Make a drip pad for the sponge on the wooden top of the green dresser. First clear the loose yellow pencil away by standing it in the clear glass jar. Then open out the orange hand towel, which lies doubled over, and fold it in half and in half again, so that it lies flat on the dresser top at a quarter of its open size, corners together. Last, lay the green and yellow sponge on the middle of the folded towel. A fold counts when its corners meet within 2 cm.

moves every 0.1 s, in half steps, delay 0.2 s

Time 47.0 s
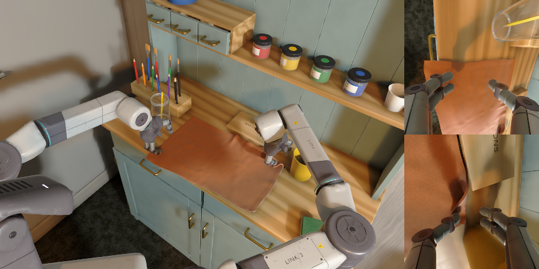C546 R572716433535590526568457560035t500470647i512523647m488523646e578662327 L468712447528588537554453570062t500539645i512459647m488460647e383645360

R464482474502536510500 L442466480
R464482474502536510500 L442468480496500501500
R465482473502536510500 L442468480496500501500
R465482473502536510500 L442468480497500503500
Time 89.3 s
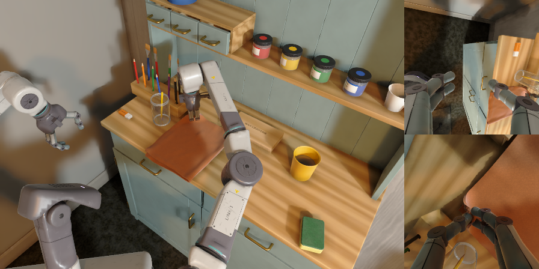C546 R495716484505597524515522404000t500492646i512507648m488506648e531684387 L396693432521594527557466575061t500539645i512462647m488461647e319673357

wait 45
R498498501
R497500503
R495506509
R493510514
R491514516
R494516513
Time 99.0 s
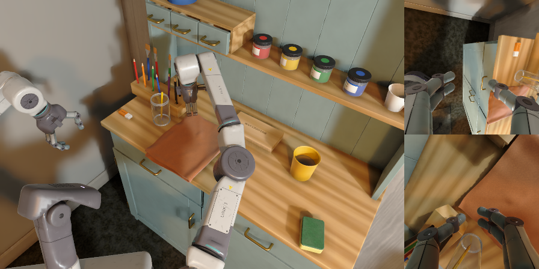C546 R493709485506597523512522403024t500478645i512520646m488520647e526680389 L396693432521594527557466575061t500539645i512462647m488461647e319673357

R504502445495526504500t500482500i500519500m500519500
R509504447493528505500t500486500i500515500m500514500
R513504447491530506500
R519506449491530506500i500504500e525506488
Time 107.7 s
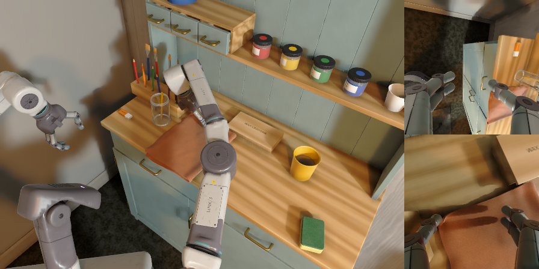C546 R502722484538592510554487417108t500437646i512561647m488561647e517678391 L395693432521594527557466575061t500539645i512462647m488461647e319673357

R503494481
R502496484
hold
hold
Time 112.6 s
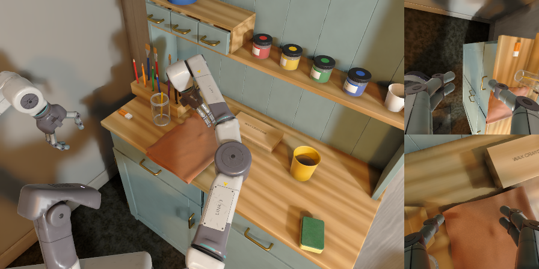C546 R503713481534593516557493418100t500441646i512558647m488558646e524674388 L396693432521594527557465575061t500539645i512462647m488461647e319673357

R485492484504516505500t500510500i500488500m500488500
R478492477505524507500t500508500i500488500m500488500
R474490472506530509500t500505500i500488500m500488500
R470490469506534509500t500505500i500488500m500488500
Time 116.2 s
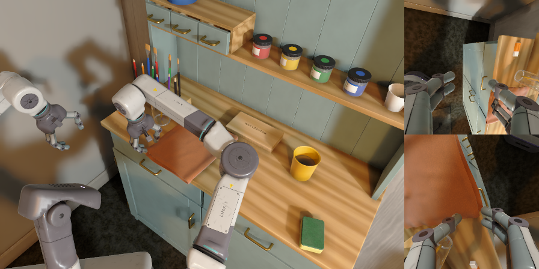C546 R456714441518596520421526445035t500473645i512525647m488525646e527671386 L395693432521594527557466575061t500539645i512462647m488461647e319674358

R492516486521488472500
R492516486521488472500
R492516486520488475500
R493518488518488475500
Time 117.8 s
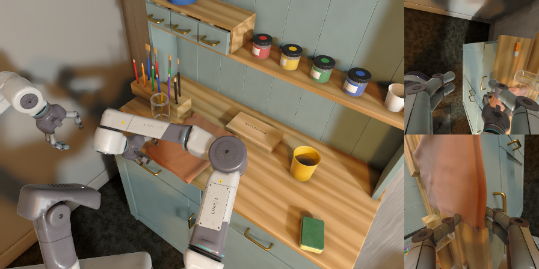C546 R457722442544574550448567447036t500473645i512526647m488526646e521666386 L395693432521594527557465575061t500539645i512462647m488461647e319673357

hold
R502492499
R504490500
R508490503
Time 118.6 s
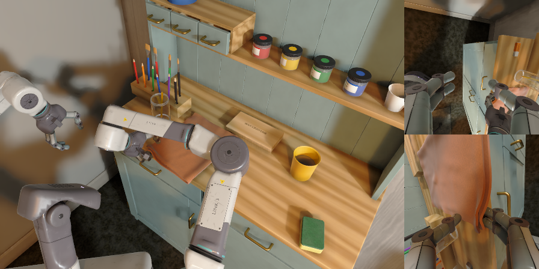C546 R459720444544574550448567447036t500473645i512526647m488526646e522666385 L395693432521594527557465575061t500539645i512462647m488461647e319673357

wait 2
Rt500505500i500495500m500495500
hold
Rt500505500i500495500
Rt500505500i500495500m500495500
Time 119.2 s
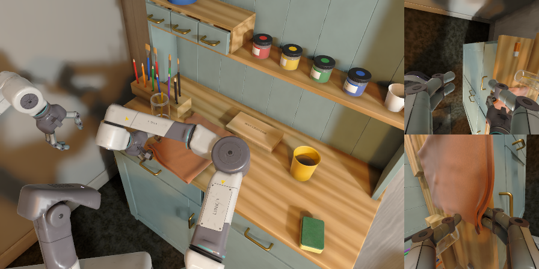C546 R460720445544574550448567447031t500475645i512524647m488524646e523666385 L395693432521594527557465575061t500539645i512462647m488461647e319673357

Rt500505500i500495500m500495500
Rt500505500i500495500
Rt500505500i500495500m500495500
Rt500505500i500495500m500495500
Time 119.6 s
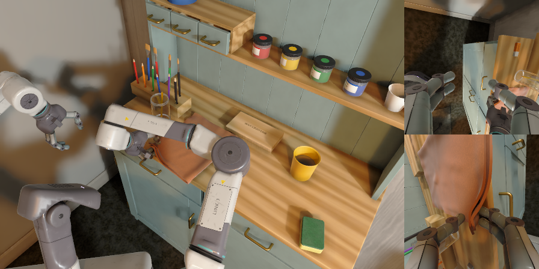C546 R460720445544574550448567447021t500481645i512519647m488519646e523666385 L395693432521594527557465575061t500539645i512462647m488461647e319673357

Rt500505500i500495500
Rt500505500i500494500m500495500
Rt500505500i500494500m500495500
Rt500505500i500494500m500495500
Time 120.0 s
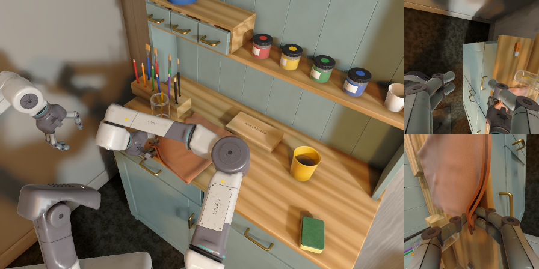C546 R460720445544574550448567447010t500486645i512513647m488514646e523666385 L395693432521594527557465575061t500539645i512462647m488461647e319673357

Rt500505500i500494500m500495500
Rt500506500i500493499m500494500
Rt500502499i500492498m500493499
Ri500492499m500492499
Ri500496498m500491498
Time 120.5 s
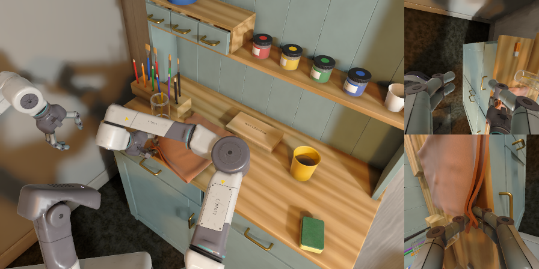C546 R460720444544574550448567447002t500490647i512508648m488510648e523666385 L395693432521594527557465575061t500539645i512462647m488461647e319673357

Rt500507498i500495498m500496498
Rt500512496i500493496m500494497
Rt500515494i500490495m500492495
hold
hold
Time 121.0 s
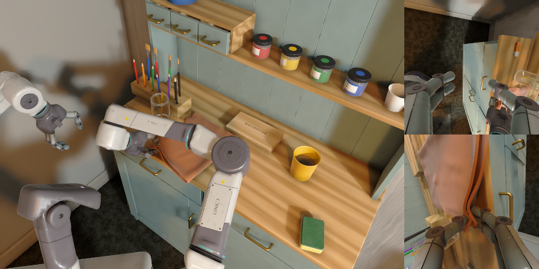C546 R460720445544574550448567447000t500490647i512507648m488507647e523666385 L395693432521594527557465575061t500539645i512462647m488461647e319673357

hold
R499500496
R498502494
R498502494
R498502494
R498502494
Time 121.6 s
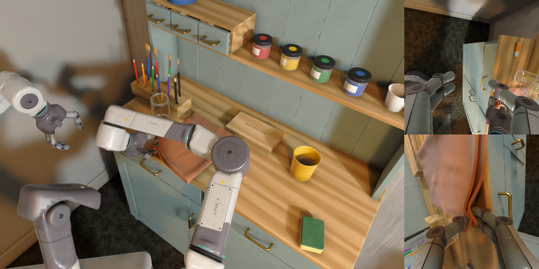C546 R459721444544574550448567447000t500490647i512507648m488508647e523666385 L395693432521594527557465575061t500539645i512462647m488461647e319673357

R498502494
R498502494
hold
hold
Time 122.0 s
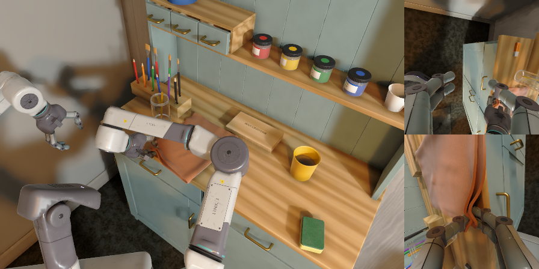C546 R459722443544574550448567447000t500490647i512507648m488508647e522666385 L395693432521594527557465575061t500539645i512462647m488461647e319673357

hold
R502488499498500501500
R505476502497498503500
R512458508493496505500
R517442517492494507500
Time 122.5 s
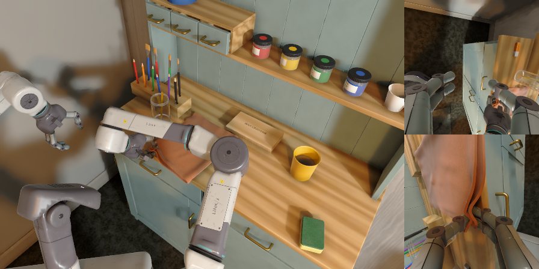C546 R459721443544575550448566447000t500490647i512507648m488508647e523666385 L395693432521594527557465575061t500539645i512462647m488461647e319673357

R526434526490492508500
R533434534490492508500
R541438542490492508500
R545446549490492508500
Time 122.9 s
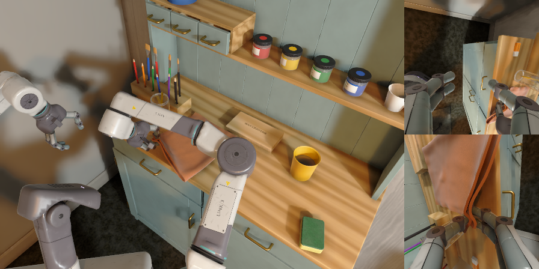C546 R462711447539579547447561441000t500490647i512507648m488508647e527664383 L395693432521594527557465575061t500539645i512462647m488461647e319673357

R548456554490494508500
R551466557490494508500
R554476558490492508500
R554486560492492507500e496508506
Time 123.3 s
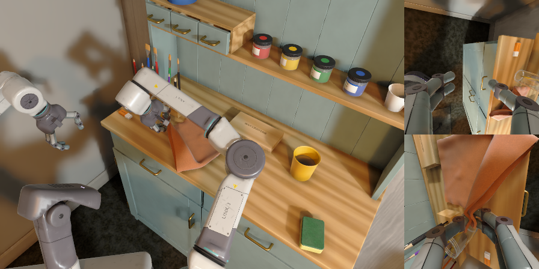C546 R471700458531585542447552434000t500490646i512507648m488508647e531664381 L395693432521594527557465575061t500539645i512462647m488461647e319673357

R554498560492492507500
R553510556490492508500
R550526555488492509500
R543538548488492509500
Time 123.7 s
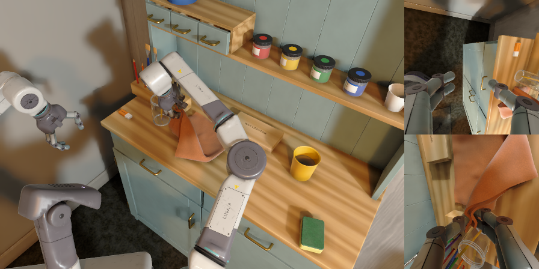C546 R482697471524590537448544427000t500491646i512507648m488508648e532666381 L396693432521594527557466575061t500539645i512462647m488461647e319674358

R534548536490492508500
R523550525492492507500
R514540514493494505500
R507522506495496504500
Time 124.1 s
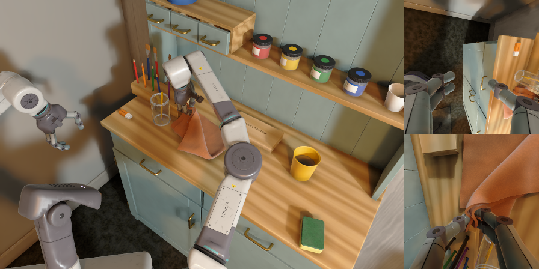C546 R492706482515594530450533420000t500491646i512507648m488508648e530672384 L396693432521594527557466575061t500539645i512462647m488461647e319674358

R502508499
hold
hold
L499498498
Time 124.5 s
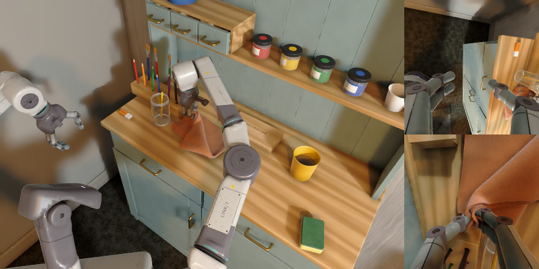C546 R494712484511596526451529417000t500491646i512507648m488508648e530675386 L396693432521594527557465575061t500539645i512462647m488461647e319674357

hold
R500500500
R503502503
R509508507
R513514512
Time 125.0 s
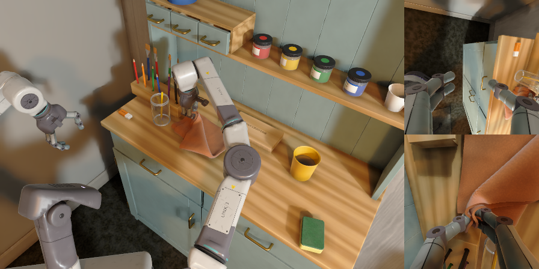C546 R494713484511596527451529418000t500491646i512507648m488508648e530675386 L396693432521594527557465575061t500539645i512462647m488461647e319674358

R513518512
R511518511
R509512507
R504506500
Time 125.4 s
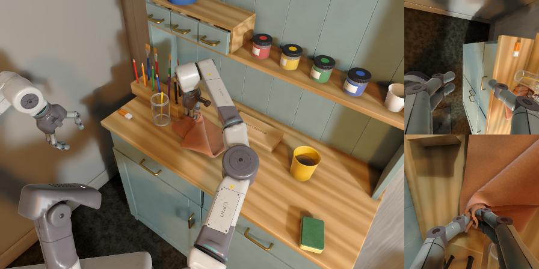C546 R496716487511596526451529417000t500491646i512507648m488508648e529677387 L396693432521594527557466575061t500539645i512462647m488461647e319674358

hold
R501498497
hold
hold
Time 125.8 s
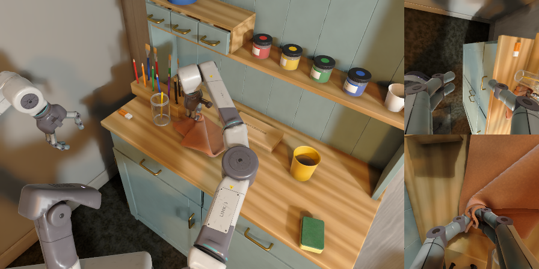C546 R498718488511596527451529418000t500491646i512507648m488508648e529678387 L396693432521594527557465575061t500539645i512462647m488461647e319674358

R502498499
R503498501
R504498500
R504498500
R504496500
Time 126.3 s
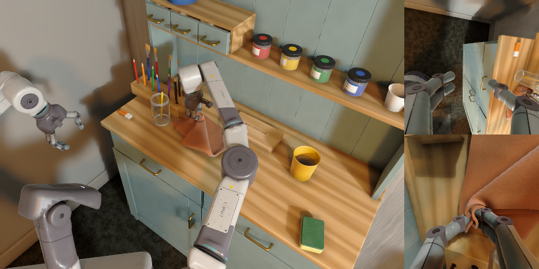C546 R498719489512596526451529417000t500491646i512508648m488508648e529678387 L396693432521594527557465575061t500539645i512462647m488461647e319674358

hold
hold
hold
R499496498t500510496i500491496m500492497
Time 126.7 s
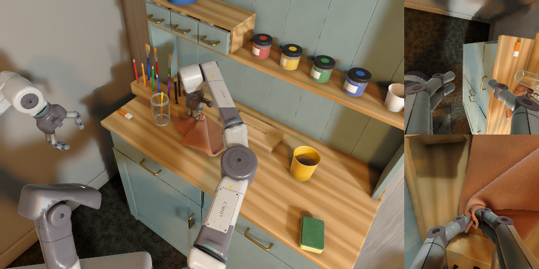C546 R499719489511596526451529418000t500491646i512508648m488508648e529678387 L396693432521594527557466575061t500539645i512462647m488461647e319674358

R502496499t500502498i500498498m500499498
R503496503t500494499i500506498m500506499
R504496505t500491500i500509499m500508499
R503496503t500491500i500509499m500509499
R501494502t500495500i500508500m500505500
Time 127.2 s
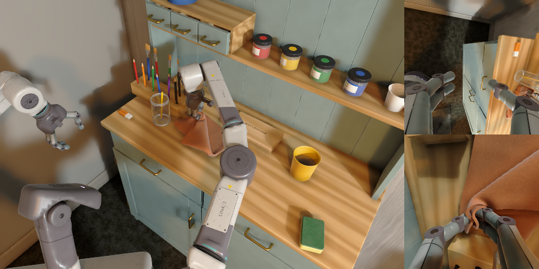C546 R500718490511596526451529418005t500488645i512510647m488511647e528678387 L396693432521594527557465575061t500539645i512462647m488461647e319674358

R500494500
R499496498i500504500
Ri500499500
hold
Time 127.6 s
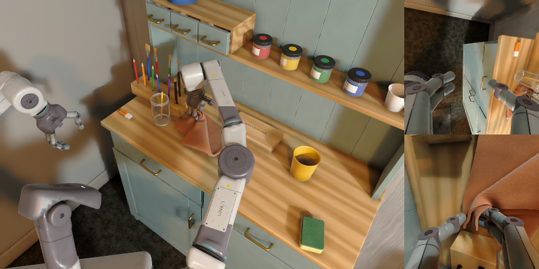C546 R500718491511596527451529418020t500481645i512519646m488517647e527678388 L396693432521594527557465575061t500539645i512462647m488461647e319674358

Rt500503500i500499500m500498500
R501494497502500499500t500506498i500497499m500496499
R502492499504500499500t500508497i500495498m500494498
R503484501507500497500t500505498i500496499
R504476500511500496500t500501500i500499500m500498500
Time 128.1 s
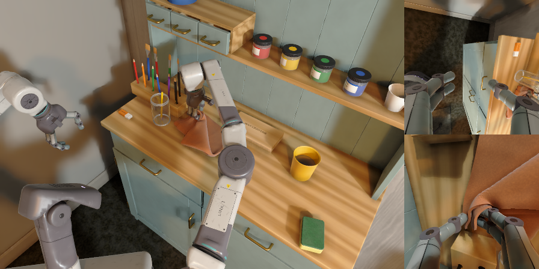C546 R500718492512595527451529418013t500485644i512517646m488515646e527678388 L396693432521594527557466575061t500539645i512462647m488461647e319674357

R501466493513500495500t500498501m500501501
R496458484513500495500i500501501
R491456478511500496500t500498501
R489462472507500497500
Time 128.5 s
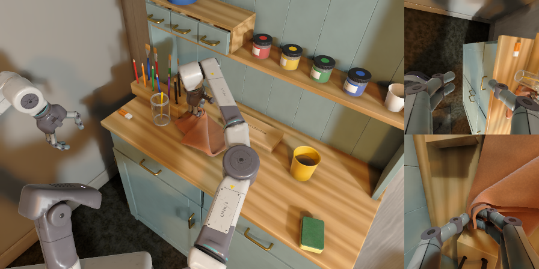C546 R501713492515593535453537420009t500487644i512515646m488513646e530676386 L396693432521594527557466575061t500539645i512462647m488461647e319674357

R490474474
R493484483t500496501i500501501m500504501
R496492491t500496501
Ri500501500
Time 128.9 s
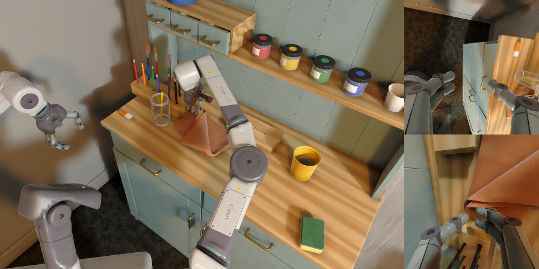C546 R499706487516591539453542422011t500486645i512516646m488513646e534673383 L396693432521594527557465575061t500539645i512462647m488461647e319674357

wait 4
R499496496
hold
hold
hold
R494498490502504499500t500494500i500505500m500506500
R489500478502510499500t500490500i500509500m500509500
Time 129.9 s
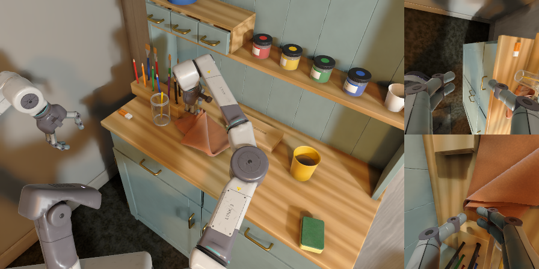C546 R498706486516591539453542422017t500482645i512517646m488517647e534673383 L396693432521594527557466575061t500539645i512462647m488461647e319674358

R481502463502518499500t500492500
R472504447502526499500m500505500
R467508434504532499500e500486496
R466508432504536499500e495488498
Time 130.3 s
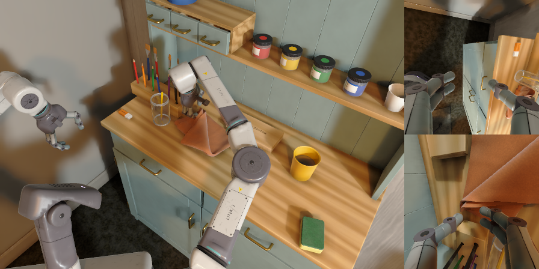C546 R495707481520590538446543428033t500474646i512524647m488524647e537672381 L396693432521594527557466575061t500539645i512462647m488461647e319674358

R465508428502538499500
R462512427502538499500
R465510434501534497500
R471506443501530497500
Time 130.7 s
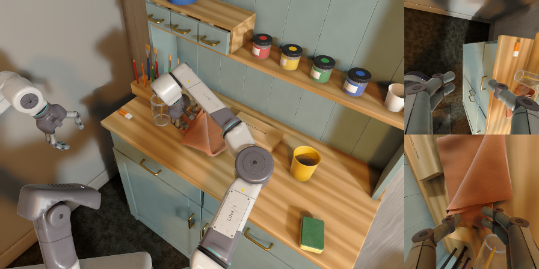C546 R488710466531589534429545446035t500473646i512526647m488526647e537669380 L396693432521594527557465575061t500539645i512462647m488461647e319673357

R478504455502524499500
R487502473500514500500
R495500487
R498498494500502500500
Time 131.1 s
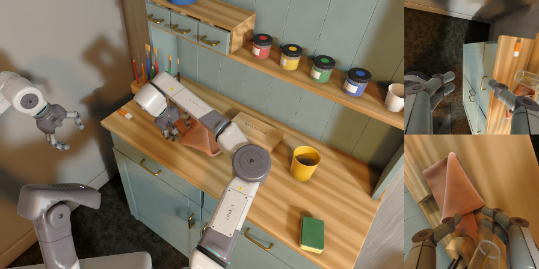C546 R483711455538588529420547462035t500473646i512526647m488526647e535669381 L395693432521594527557465575061t500539645i512462647m488461647e319673357

hold
hold
R503500497499496498500
R509506494497490497500
